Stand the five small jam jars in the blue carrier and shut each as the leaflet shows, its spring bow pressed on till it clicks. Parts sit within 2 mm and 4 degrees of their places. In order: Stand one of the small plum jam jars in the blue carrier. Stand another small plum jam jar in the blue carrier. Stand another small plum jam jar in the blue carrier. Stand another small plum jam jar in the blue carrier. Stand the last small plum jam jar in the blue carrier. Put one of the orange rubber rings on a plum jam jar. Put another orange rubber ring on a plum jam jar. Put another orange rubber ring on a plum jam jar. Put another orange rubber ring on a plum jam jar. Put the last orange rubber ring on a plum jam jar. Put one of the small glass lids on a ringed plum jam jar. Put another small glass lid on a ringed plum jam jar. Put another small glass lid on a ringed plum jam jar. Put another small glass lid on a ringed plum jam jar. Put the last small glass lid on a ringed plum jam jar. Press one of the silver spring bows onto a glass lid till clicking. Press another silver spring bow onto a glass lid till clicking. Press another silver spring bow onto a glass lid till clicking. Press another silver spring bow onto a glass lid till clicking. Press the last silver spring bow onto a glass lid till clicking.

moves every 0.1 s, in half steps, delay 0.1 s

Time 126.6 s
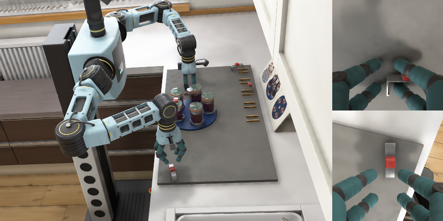C536 R483746514500600500402500482025t519479631i519521631m481521631r481479631e411693487 L506759647500600500498500400016t518516631i519484631m481484631r481516631e478695718

L500462500t500506500i500494500m500494500r500506500e501480502
L503450488t500516500i500484500m500484500r500516500e511478490
L507450473t500506500i500494500m500495500r500505500e520480479
L510458463t500512500i500487500m500487500r500513500e527482468
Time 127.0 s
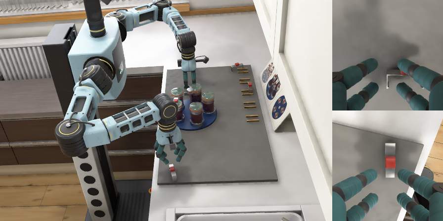C536 R483746514500600500402500482025t519479631i519521631m481521631r481479631e411694487 L506753646500600500499500400036t518527631i519474631m481474631r481526631e480691716

Re504494499 L510470463t500518500i500481500m500481500r500519500
L507484475
L503492488
hold
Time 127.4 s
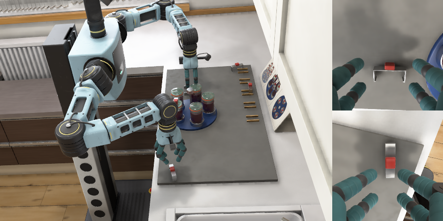C536 R483746514500600501402500482025t519479631i519521631m481521631r481479631e411693487 L508748640500600500499500400071t518544631i519457632m481457631r481543631e483689712

hold
hold
hold
L499528502
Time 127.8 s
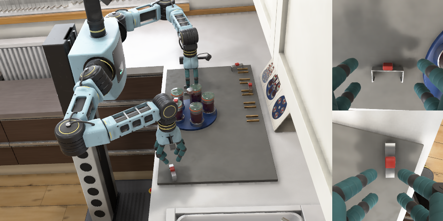C536 R483746514500600501402500482025t519479631i519521631m481521631r481479631e411693487 L508748640500600500499500400075t518546631i519454631m481454631r481546631e483689712

L499554502
L499558502
L498540501
L498526501
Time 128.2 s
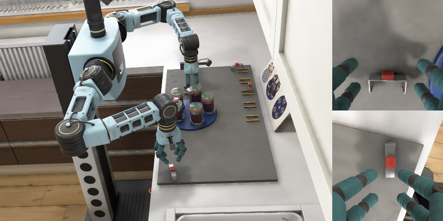C536 R483746514500600501402500482025t519479631i519521631m481521631r481479631e411693487 L508756640499600500498500400075t518546631i519454631m481454631r481546631e484692711

L498520501
hold
hold
hold
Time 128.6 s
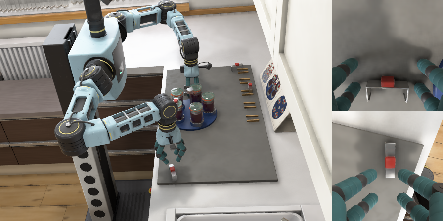C536 R483746514500600501402500482025t519479631i519521631m481521631r481479631e411693487 L508759640500600500499500400075t518546631i519454631m481454631r481546631e484694711

L498500501t500494500i500505500m500506500r500494500
Lt500488500i500511500m500512500r500488500
Lt500489500i500511500m500512500
Lt500498500i500504500m500504500r500496500
Lt500495499i500509499m500509499r500491499
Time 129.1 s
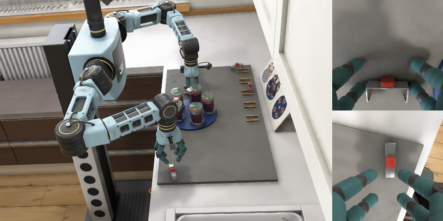C536 R483746514500600501402500482025t519479631i519521631m481521631r481479631e411693487 L508759640500600500499500400057t518536631i519462631m481463631r481537631e484694711

Lt500492499i500513498m500514498r500486498
Lt500492499m500514498r500486498
Lt500502500i500497500m500503500r500497500
Li500493501
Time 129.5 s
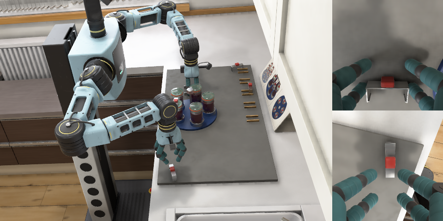C536 R483746514500600501402500482025t519479631i519521631m481521631r481479631e411693487 L508759640500600500498500400038t518528630i519474630m481465631r481535631e484694711

Lt500504501
Lm500504500r500495500
Lm500505500
Lm500506500r500494500
hold
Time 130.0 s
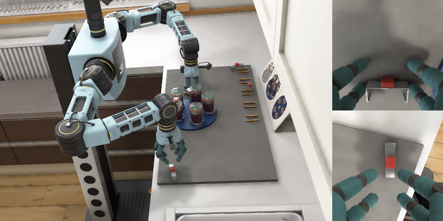C536 R483746514500600501402500482025t519479631i519521631m481521631r481479631e411693487 L508759640500600500498500400050t518533631i519467631m481464631r481536631e484694711

L498498501m500507499r500493499
L498486501
L498468501m500508499r500492499
L499446502
L499434502m500509499r500492499
L498448501r500491499
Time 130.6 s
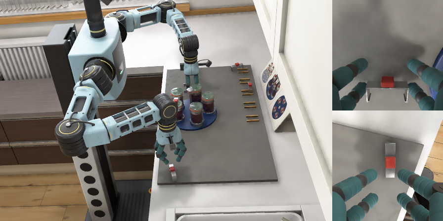C536 R483746514500600501402500482025t519479631i519521631m481521631r481479631e411693487 L508755640500600500498500400050t518533631i519467631m481464631r481536631e483692712

L498472501m500510499
Lr500490499
hold
Lm500511499r500489499
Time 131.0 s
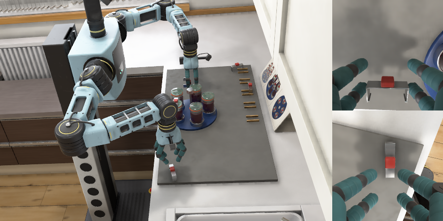C536 R483746514500600501402500482025t519479631i519521631m481521631r481479631e411693487 L508748640500600500499500400050t518533631i519467631m481465631r481535631e483690712

L497498503499500498500
L495496505500496485500m500512498r500488498
L493494504499492473500
L490494506502488463500
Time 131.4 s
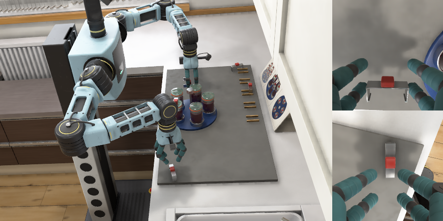C536 R483746514500600501402500482025t519479631i519521631m481521631r481479631e411693487 L508748640502600500499500400050t518533631i519467631m481465631r481535631e483690713

L488494505501488459500m500513498r500487498
L488494505503486459500
L489494503503486459500
L489494503503486459500m500514498r500486498
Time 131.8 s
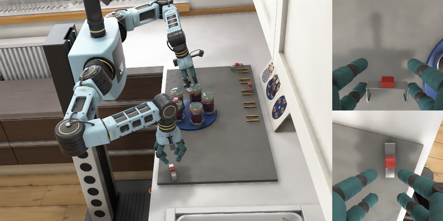C536 R483746514500600501402500482025t519479631i519521631m481521631r481479631e411693487 L507747641528596503508500400050t518533631i519467631m481465631r481535631e481689715

L489494503505488458500
L489494503505488458500m500515498r500485498
L489494503507488460500
L489494503507486460500m500515497
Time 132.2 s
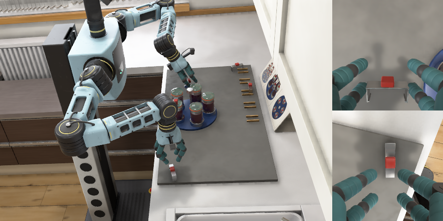C536 R483746514500600500402500482025t519479631i519521631m481521631r481479631e411693487 L506746641549587507515500401050t518533631i519467631m481465631r481535631e483690713

L489496503508486461500m500516497r500484497e531498448
Re504504501 L489496503509486459500e533486439
L489494503509488459500m500516497e536478429
L489494503511488459500r500483497e536476414
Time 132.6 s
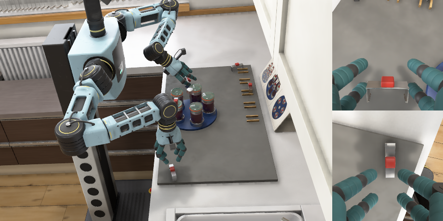C536 R483746514500600500402500482025t519479631i519521631m481521631r481479631e411693487 L505745642567572516523500403050t518533631i519467631m481465631r481535631e488690705

L489496501512488462500m500517497e535452391
L489496501512486462500r500482497e530420359
L491496504513486460500e514404332
L493494504515484460500m500518497e493412320
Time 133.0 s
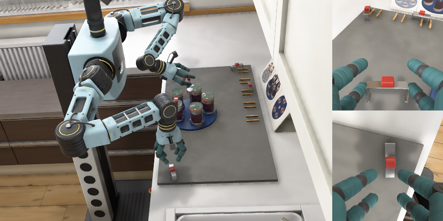C536 R483746514500600500402500482025t519479631i519521631m481521631r481479631e411694487 L504744642581553525530500405050t518533631i519467631m481465631r481535631e494682687

L494494507517484461500r500481496e475434325
L492494506516484463500e459460338
L492500506516486465500m500519496e454484357
L493528504511488476500r500481496e468518396
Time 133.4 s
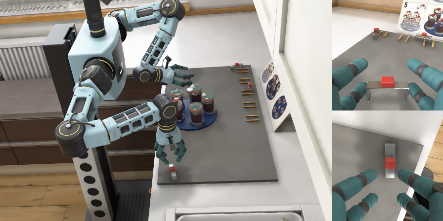C536 R483746514500600500402500482025t519479631i519521631m481521631r481479631e411694487 L503742643589526537538500408050t518533631i519467631m481465631r481535631e489669650

L495554503r500480496e486552438
L495554503m500520496e500554475
L497536503
L497520503r500479496
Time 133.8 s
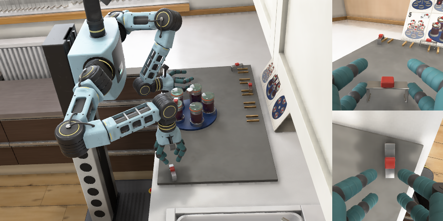C536 R483746514500600500402500482025t519479631i519521631m481521631r481479631e411694487 L502749643589517541542500409050t518533631i519467631m481465631r481535631e488675642

L498512501m500521496
L498510501
L498510501
Lm500522495r500478495
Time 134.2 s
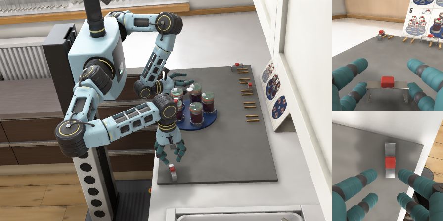C536 R483746514500600501402500482025t519479631i519521631m481521631r481479631e411694487 L502752643589518541542500409050t518533631i519467631m481465631r481535631e488678642

hold
hold
Lt500507500i500494500m500516497r500483497
Lt500513500i500487500m500508499r500492499
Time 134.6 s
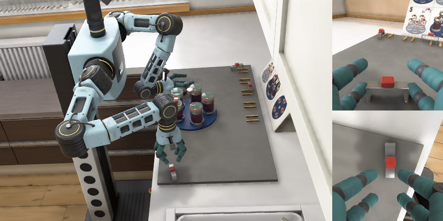C536 R483746514500600501402500482025t519479631i519521631m481521631r481479631e411694487 L502753643589518541542500409050t518533631i519467631m481465631r481535631e488679642

Lm500506499r500494499
Lm500505500r500496500
Lm500503500r500497500
Lm500501500r500499500
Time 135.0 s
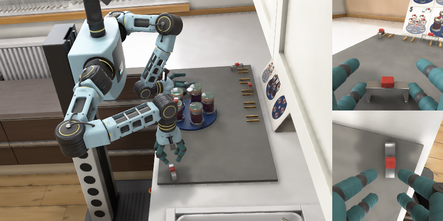C536 R483746514500600501402500482025t519479631i519521631m481521631r481479631e411694487 L502753643589518541542500409073t518545631i519455631m481464631r481536631e488679642

Lm500499500r500501500
Lm500497500r500503500
Lm500496500r500504500
Lm500494500r500506500
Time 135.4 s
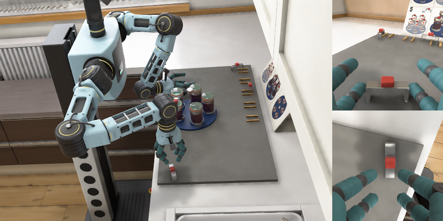C536 R483746514500600501402500482025t519479631i519521631m481521631r481479631e411694487 L502753643589518541542500409075t518546631i519454631m481462631r481538631e488679642

Lm500493500r500507500
Lm500494500r500506500
hold
hold
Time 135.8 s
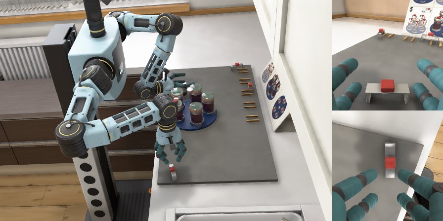C536 R483746514500600501402500482025t519479631i519521631m481521631r481479631e411694487 L502753643589518541542500409075t518546631i519454631m481455631r481545631e488679642

L498496501
L492478500498502501500
L485456496497500505500
L481440495495500509500
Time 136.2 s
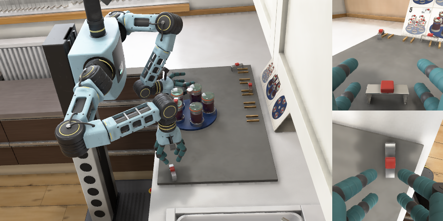C536 R483746514500600501402500482025t519479631i519521631m481521631r481479631e411694487 L502751643589519541542500409075t518546631i519454631m481454631r481546631e488678642

L481440495495500511500
L488458499492500521500
L498478501488500530500e498436553
L503492503484500535500e493430558
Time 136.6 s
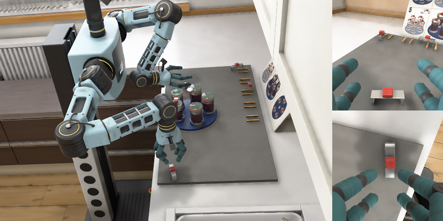C536 R483746514500600501402500482025t519479631i519521631m481521631r481479631e411694487 L499742642586532540542501409075t518546631i519454631m481454631r481546631e488665651

L503498505482500537500e492434566
L501498502481500538500
L503498503481500538500
L505498505481500538500e501480610
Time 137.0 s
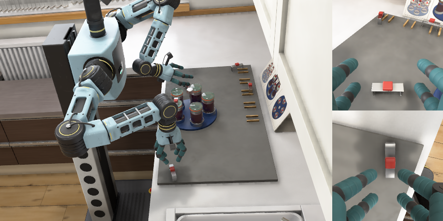C536 R483746514500600501402500482025t519479631i519521631m481521631r481479631e411694487 L500742642576555535542500409075t518546631i519454631m481454631r481546631e487655664

L505500505481500538500
L505500505481500540500
L503500505481500540500
L503500505481500538500
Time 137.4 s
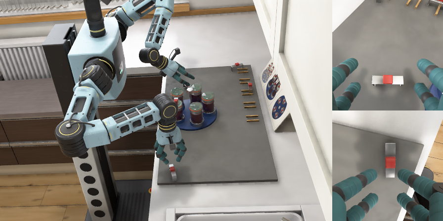C536 R483746514500600501402500482025t519479631i519521631m481521631r481479631e411694487 L500743642560575528542500409075t518546631i519454631m481454631r481546631e486653683

L505500505481500538500
L505500503481500538500
L505500503481500538500
L505500505481500538500
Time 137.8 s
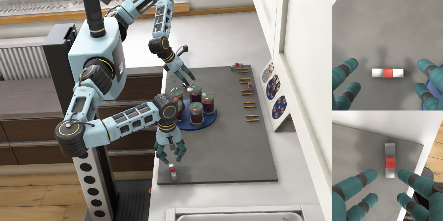C536 R483746514500600501402500482025t519479631i519521631m481521631r481479631e411694487 L501743642542588520542500409075t518546631i519454631m481454631r481546631e483654695

L505500505481500538500
L505500505481500538500
L505502503481500538500
L505502503481500538500
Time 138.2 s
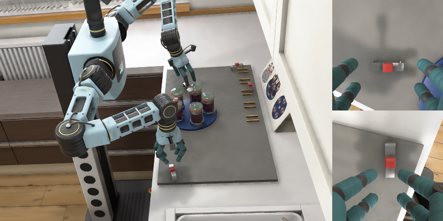C536 R483746514500600501402500482025t519479631i519521631m481521631r481479631e411694487 L501744643520597510542500409075t518546631i519454631m481454631r481546631e480659706

L505502505482500537500
L503500505487500525500
hold
hold
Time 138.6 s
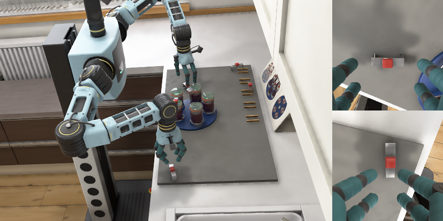C536 R483746514500600501402500482025t519479631i519521631m481521631r481479631e411694487 L502744643501600500542500409075t518546631i519454631m481454631r481546631e479664712

hold
hold
L498500501500492500500t500489500i500512500m500511500r500489500
L500502500500486500500
L500502500500474500500t500489500i500512500m500511500r500489500
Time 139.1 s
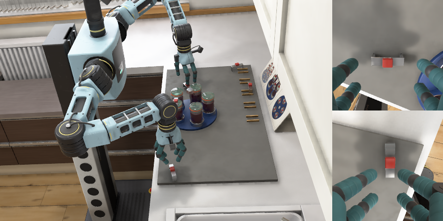C536 R483746514500600501402500482025t519479631i519521631m481521631r481479631e411694487 L502744643500600500544500410064t518540632i519459631m481459631r481541631e479665712

L500502500500468500500t500488500i500512500m500512500r500488500
L501500498500460500500t500488500i500512500m500512500r500488500e503492490
L501500498500458500500t500492500i500511500m500512500r500488500
L501500498500456500500t500496499i500506499m500506499r500494499
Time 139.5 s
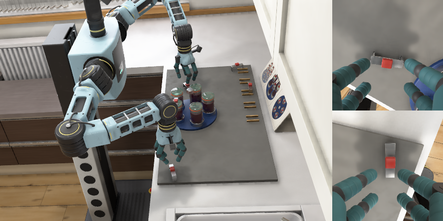C536 R483746514500600500402500482025t519479631i519521631m481521631r481479631e411694487 L502745642500600500561500421036t518525632i519473631m481473632r481527632e479664711

L501500498500456500500t500497500i500504500m500505500r500495500
L501502498500456500500t500496499i500504499m500505499r500495499
L501502498500456500500t500499500i500500501m500501500r500499500
L501502498500456500500t500499500i500500501
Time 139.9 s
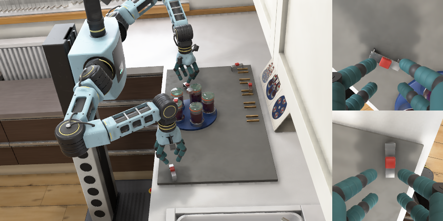C536 R483746514500600500402500482025t519479631i519521631m481521631r481479631e411694487 L503745642500600500578500437027t518522631i519479631m481479631r481521631e480663710

L501500498500456500500m500499500r500501500
L501500498500458500500e503492490
L501500498500458500500i500500499
L501500498500456500500
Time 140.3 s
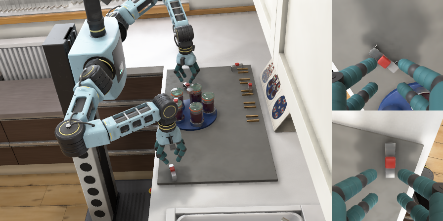C536 R483746514500600500402500482025t519479631i519521631m481521631r481479631e411694487 L503745641500600500592500460026t518521631i519479632m481479631r481521631e480663709

L501500498500456500500
L501500498500456500500
L501502498500456500500
L501502498500456500500
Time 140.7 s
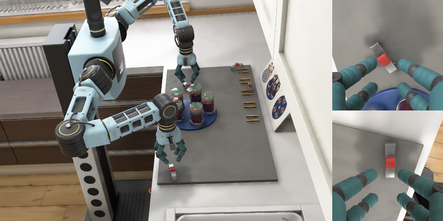C536 R483746514500600501402500482025t519479631i519521631m481521631r481479631e411694487 L504745641499600500599500486026t518521631i519479631m481479631r481521631e480661708

L501500498500456500500
L501500498500458500500
L501500498500458500500e501490490
L501500498500460500500
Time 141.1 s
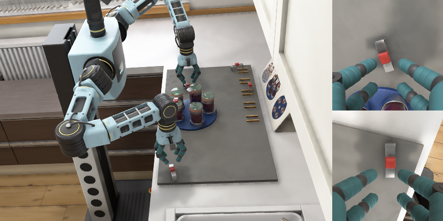C536 R483746514500600500402500482025t519479631i519521631m481521631r481479631e411694487 L504746640499600500599501517026t518521631i519479631m481479631r481521631e481661706

L501500498501462498500
L500500500501468498500
L500500500500476500500
L498500501500486500500
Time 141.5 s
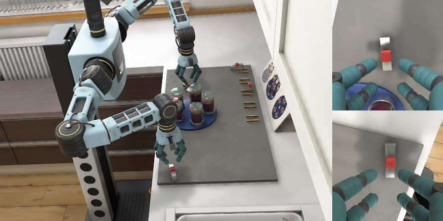C536 R483746514500600501402500482025t519479631i519521631m481521631r481479631e411694487 L505746639500600500593500536026t518521631i519479631m481479631r481521631e481659705

hold
L498498501
hold
hold
L497518503
